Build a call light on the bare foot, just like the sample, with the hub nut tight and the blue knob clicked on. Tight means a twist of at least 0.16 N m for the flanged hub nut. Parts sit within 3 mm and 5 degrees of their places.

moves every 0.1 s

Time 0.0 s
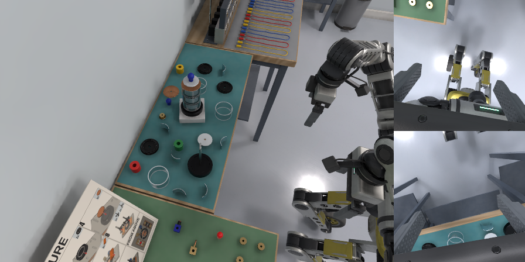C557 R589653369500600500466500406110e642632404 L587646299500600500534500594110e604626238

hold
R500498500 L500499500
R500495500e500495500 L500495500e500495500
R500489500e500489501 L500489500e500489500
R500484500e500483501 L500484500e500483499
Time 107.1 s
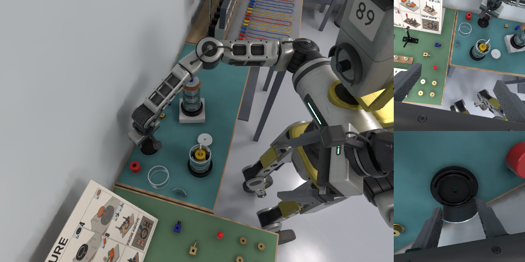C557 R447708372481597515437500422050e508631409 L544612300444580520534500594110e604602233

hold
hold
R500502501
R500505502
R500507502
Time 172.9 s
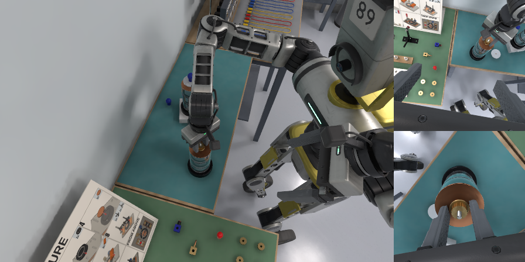C557 R502677349500600500430500429031e511620420 L544612300444581520534500594110e604602233

R500500500500446500500e500502501
R500500500500446500500
R500500500500446500500
R500500500500446500500
R500500500500445500500
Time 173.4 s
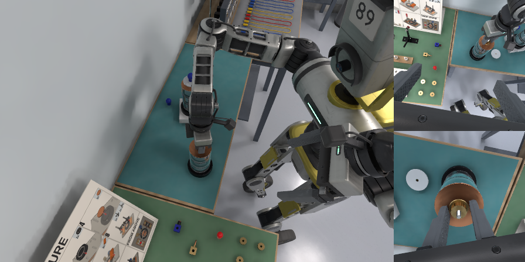C557 R502677349500600500524500403031e510622421 L544612300444580520534500594110e604602233

R500500500500445500500
R500500500501446500500e500500500
R500500500501446500500
R500499499500450500500
R500500500500469500500
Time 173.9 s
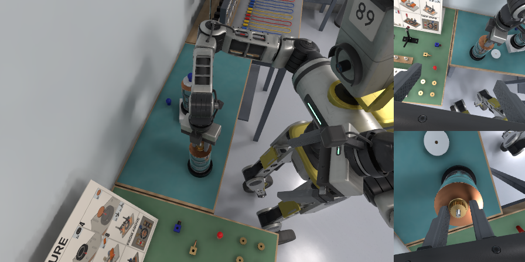C557 R502677349500600500593500463031e510624420 L544612300444580520534500594110e604602233

R500500500500489500500
hold
R500500500500500500469
R500500500
hold
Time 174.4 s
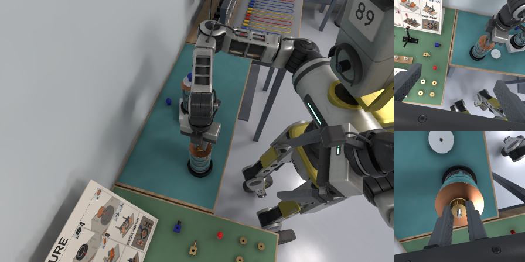C557 R502677349500600500595500467020e510624420 L544612300444581520534500594110e604602233

hold
R501500500500504500500
R501500500500523500500
R501500500500543500500
R501500500500552500500
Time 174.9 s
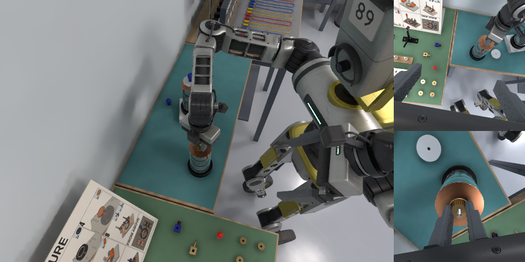C557 R502677349500600500573500431020e510624421 L544612300444581520534500594110e604602233

R501500500500554500500e501493501
R501501500500555500500
R501501500500555500500
R501501500500555500500
R501501499500555500500
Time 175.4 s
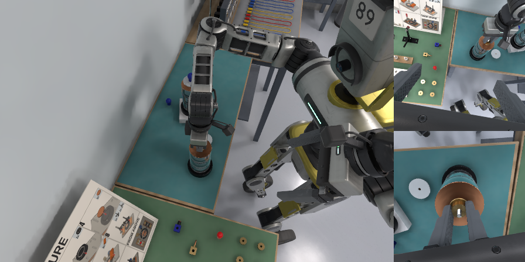C557 R502677349500600500490500401020e510621421 L544612300444581520534500594110e604602233

R501501499500555500500
R501501499500555500500e501494500
R501501499500555500500
R501501499500554500500
R501501499499554500500
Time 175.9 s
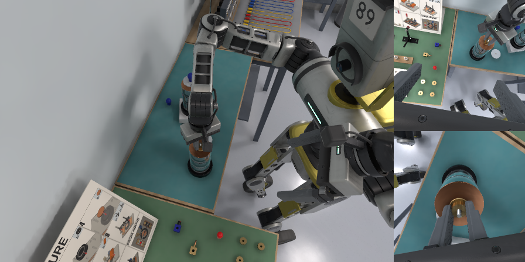C557 R502677349500600501410500456020e511619420 L544612300444581520534500594110e604602233

R501501499499555500500e501494498
R500500498500555500500
R500500498500555500500
R500500498500555500500
R499500498500555500500e502491499
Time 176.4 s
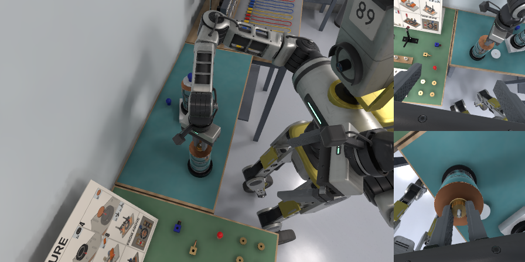C557 R502677349500600501422500562020e511616420 L544612301444581520534500594110e604602233

R499500498500555500500
R499500499500555501500
R499501499500555501500
R499501499500555501500
R499501499500554501500
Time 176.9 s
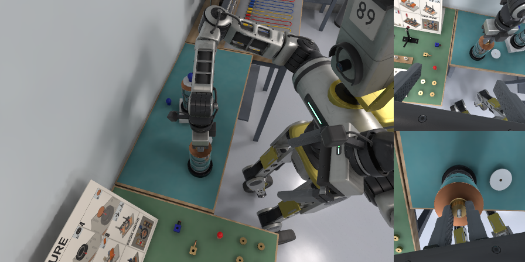C557 R502677349500600500502500600020e512612419 L544612300444580520534500594110e604602233

R499501499500554500500e503490498
R499501499500555500500
R499501499500555500500
R499501500500554500500
R499500500500550500500
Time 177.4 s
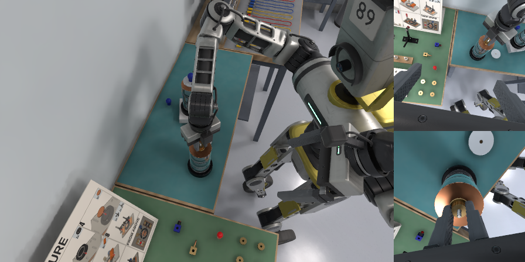C557 R502677349500600500586500551020e514607418 L544612300444580520534500594110e604602233

R499500500500532500500
hold
hold
hold
R499500500500500500515
R499500500500500500511
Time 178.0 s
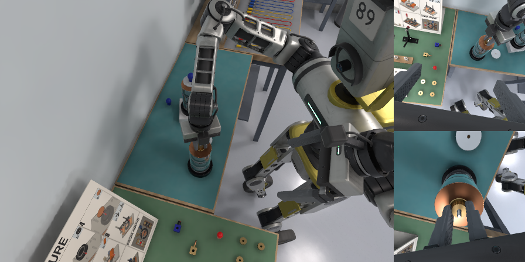C557 R502677349500600500597500525028e514606418 L544612300444580520534500594110e604602233

hold
hold
R501500500500488500500
R501500500500466500500
R501500500500451500500
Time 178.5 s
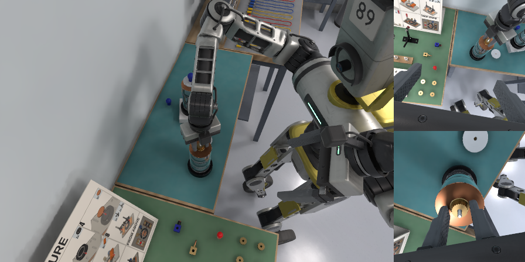C557 R502677349500600500589500547031e514607419 L544612300444580520534500594110e604602233

R501501500500447500500
R500500500500446500500e498506501
R500500500500446500500
R500500500500446501500
R500501500500446500500
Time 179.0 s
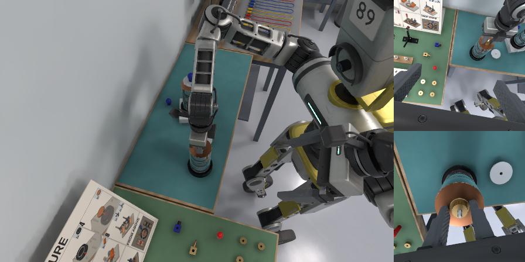C557 R502677349500600500508500600031e512612419 L544612300444580520534500594110e604602233

R500500500500446500500
R500500500500446500500
R500500501500446500500e499504501
R500500500500446500500
R500500500500446500500
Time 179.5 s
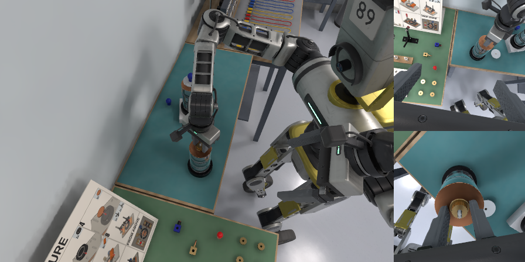C557 R502677349500600500426500567031e511615420 L544612300444580520534500594110e604602233

R500501500500446500500
R500501500500445500500
R500500500500445500500
R500499500500446500500e500502502
R500500500500446500500
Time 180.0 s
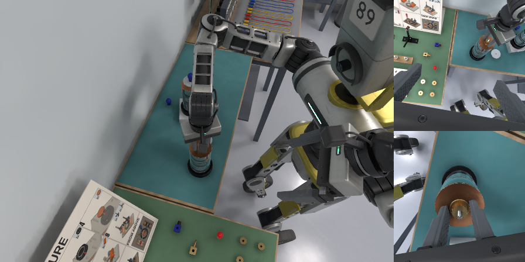C557 R502677349500600500404500471031e511619420 L544612300444580520534500594110e604602233

R500500500500446500500
R500500500500446500500
R500500500500446500500
R500501500500446500500
R500500500500446500500e500501501
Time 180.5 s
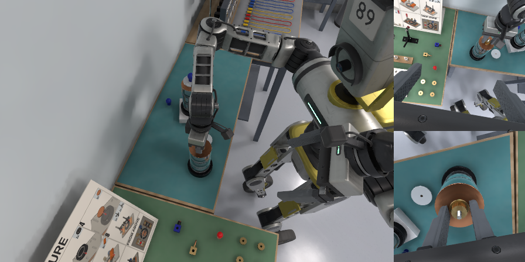C557 R502677349500600500484500401031e510622421 L544612300444580520534500594110e604602233

R500500500501446500500
R500500500501446500500
R500500500500446500500
R500500500500446500500
R501500500500446500500
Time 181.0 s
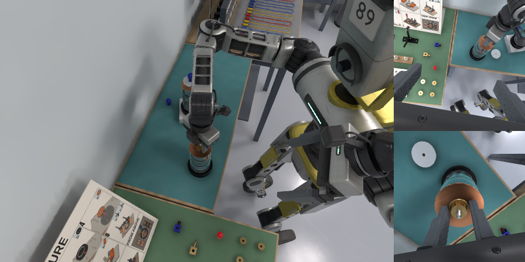C557 R502677349500600500575500434031e510624421 L544612300444580520534500594110e604602233

R501500500500458500500
R500500500500479500500
hold
hold
R500500500500501500469
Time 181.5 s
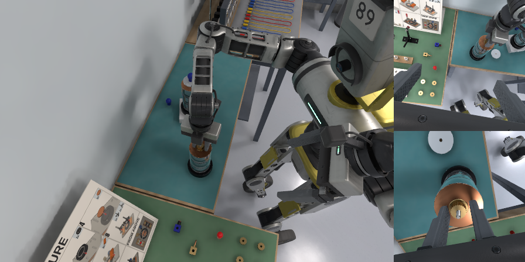C557 R502677349500600500595500468031e510625421 L544612300444580520534500594110e604602233

hold
hold
hold
R501500500500512500500
R501500500500534500500e501494500
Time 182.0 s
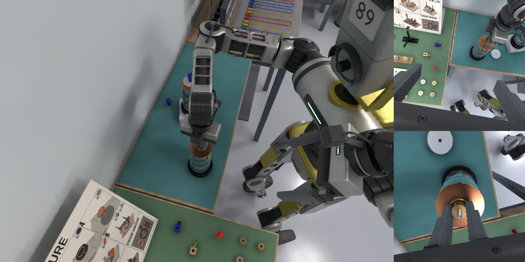C557 R502677349500600500592500461020e510625421 L544612300444581520534500594110e604602233

R501500500500549500500
R501500500500553500500
R501500500500554500500
R501500500500554500500
R501500500500554500500
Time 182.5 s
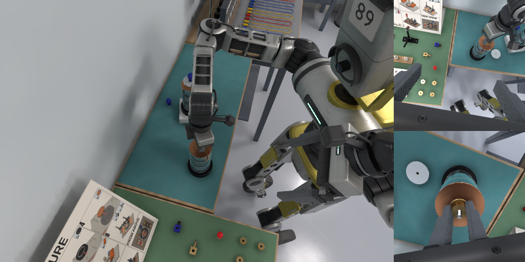C557 R502677349500600500520500402020e510622421 L544612300444581520534500594110e604603233

R501500500500555500500e501492500
R501500500500555500500
R501500500500554500500
R501500500500554500500
R501500500500554500500
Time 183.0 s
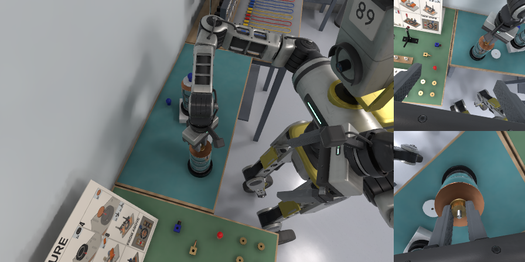C557 R502677349500600500434500425020e511619420 L544612300444581520534500594110e604602233

R501500500500554500500
R502500500500554500500
R502500500500554500500e502491501
R501500500500554500500
R501500500500554500500
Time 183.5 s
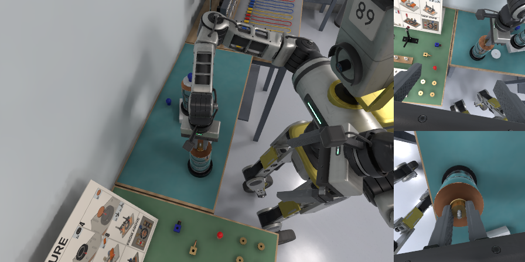C557 R502677349500600500404500526020e511616420 L544612300444581520534500594110e604602233

R501499500500554500500
R501499500500554500500
R501499500500554500500
R500499500500554500500e502491499
R500499500500554500500
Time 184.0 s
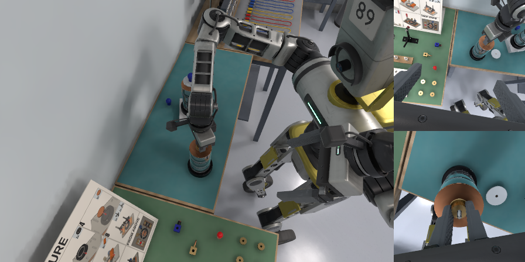C557 R502678349500600500462500592020e512613420 L544612300444581520534500594110e604602233

R500499500500555500500
R501500500500555500500
R501500500500554500500
R500500500500554500500e503490498
R500500500500554500500
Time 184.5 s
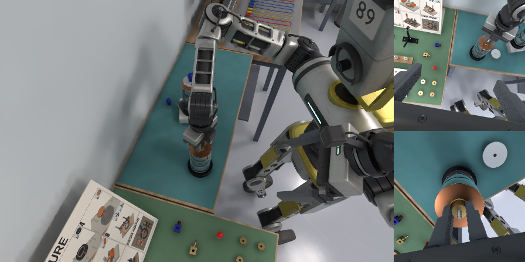C557 R502678349500600500567500574020e513609419 L544612300444581520534500594110e604602232

R500500500500554500500
R500500500500542500500
R500500500500520500500
R500500500500505500500
hold
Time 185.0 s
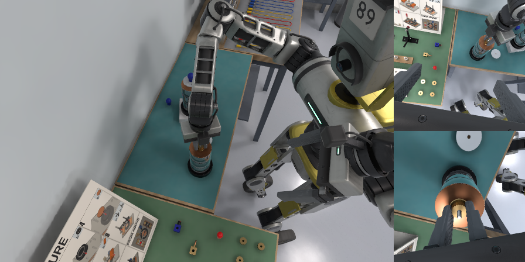C557 R502678349500600500597500525020e514606418 L544612300444580520534500594110e604602233

hold
R501500500500500500515
R501500500500500500511
hold
hold
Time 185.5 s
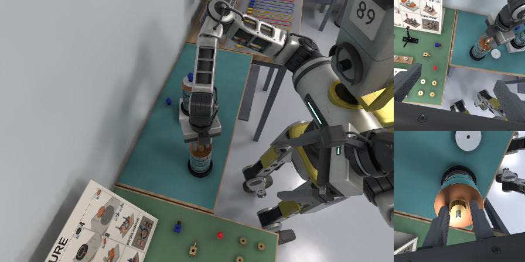C557 R502678349500600500597500525031e514606418 L544612300444580520534500594110e604602233

R499500500500488500500
R500500500500466500500
R500500500500451500500
R500500500500447500500
R500500500500446500500e498507501
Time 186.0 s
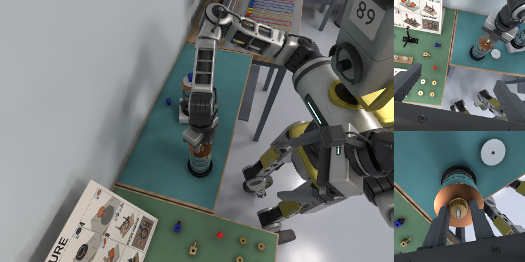C557 R502678349500600500555500583031e513610419 L544612300444580520534500594110e604602233

R500500500500446500500
R500500500500446500500
R500500500500446500500
R500501500500446500500
R500500500500446500500e499504501
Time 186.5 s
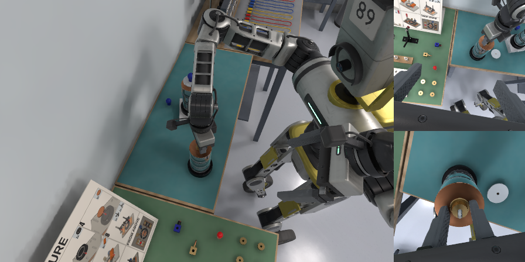C557 R502678349500600500468500595031e512614420 L544612300444580520534500594110e604602233

R500500500500446500500
R500500500499446500500
R500501500499446500500
R500500500500446500500
R500500500500446500500
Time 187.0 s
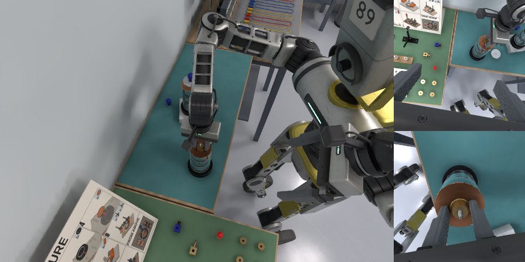C557 R502678349500600500403500522031e511618420 L544612300444580520534500594110e604602233

R500500500500446500500e500501501
R500500500500446500500
R500500500500445500500
R500500500500445500500
R500500500500446500500
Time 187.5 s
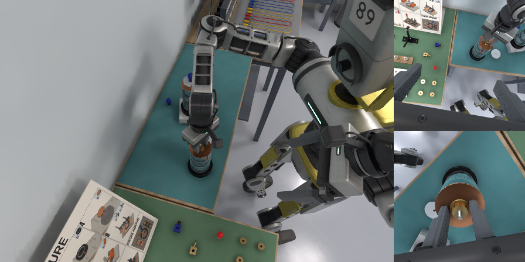C557 R502678349500600500438500422031e511620421 L544612300444581520534500594110e604602233

R500500500500446500500
R500501501500446500500
R500500500500446500500
R500500500500446500500e500501500
R500500500500446500500
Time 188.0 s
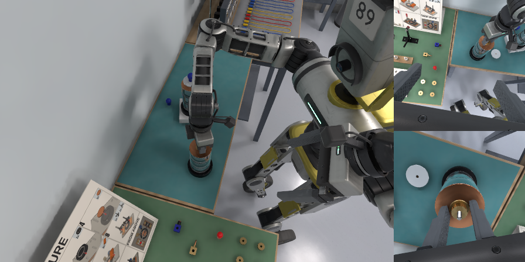C557 R502678349500600500524500403031e510623421 L544612300444580520534500594110e604602233

R500500500500446500500
R500500500500446500500
R499500500500446500500
R500500500500458500500
R500500500500480500500
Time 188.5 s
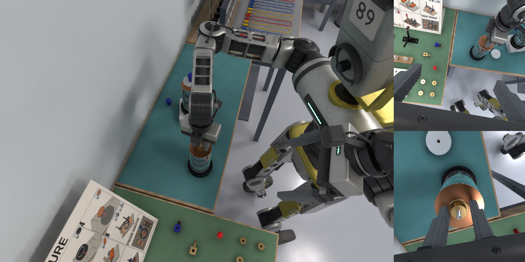C557 R502678349500600500594500466031e510625421 L544612300444580520534500594110e604602233

R500500500
hold
R500500500500500500469
hold
hold
hold
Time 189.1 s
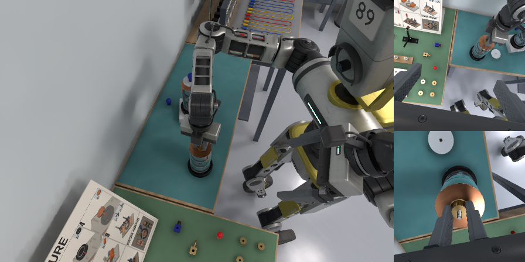C557 R502678349500600500595500467020e510625421 L544612300444581520534500594110e604602233

R501500499500512500500
R501500499500534500500e500495498
R501500499500549500500
R501500499500554500500
R501500500500554500500
